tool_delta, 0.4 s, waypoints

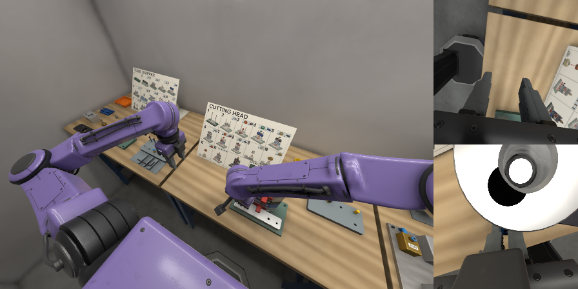R 91 567 224, 13 98 14, 77 -1 -64, 12. L -153 451 332, 0 100 0, 49 0 87, 42. Base. Camera 651, 0 73 68, 100 0 0

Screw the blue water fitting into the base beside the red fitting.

R501495515501501500488 L500499500 B500500500
